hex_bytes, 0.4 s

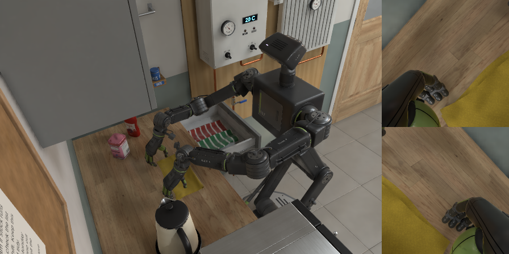R -254 1054 1069, 18 98 12, -80 21 -56, 56, tips 15 11 124, 21 83 125, 4 83 125, -13 83 122, -27 84 109. L -159 1055 873, 22 97 7, 93 -23 29, 56, tips 15 -11 124, 21 -82 125, 4 -83 125, -13 -83 122, -28 -86 109. Base. Camera 2002, -6 62 78, 100 9 0

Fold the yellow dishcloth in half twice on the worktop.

8017CF7178008008006798008008008008008008008008008008008008008008007FF83471680080080067C800800800800800800800800800800800800800800800800800800
